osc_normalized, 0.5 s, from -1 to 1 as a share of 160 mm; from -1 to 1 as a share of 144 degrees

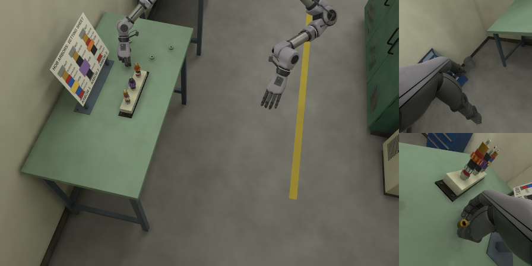R 387 -469 23, 0 0 -100, 85 52 0, 26, tips 15 25 124, 22 67 125, 5 66 125, -11 40 66, -27 38 59. L 408 432 305, 0 0 -100, -100 0 0, 96, tips 15 12 123, 26 -105 124, 5 -106 125, -16 -106 122, -40 -102 103. Base. Camera 1473 570 1677, -45 -21 -87, -48 88 3

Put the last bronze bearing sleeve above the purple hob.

[0.002, -0.003, -0.025, -0.001, -0.002, -0.005, 0.97, 0.001, 0.027, 0.000, -0.004, -0.047, 0.000, 0.000, -0.046, 0.001, 0.000, 0.000, 0.000, 0.000, 0.000, 0.000, 0.000, 0.000, 0.000, 0.000, 0.000, 0.000, -1.00, 0.000, 0.000, 0.000, 0.000, 0.000, 0.000, 0.000, 0.000, 0.000, 0.000, 0.000, 0.000, 0.000, 0.000, 0.000, 0.000, 0.000, 0.000]
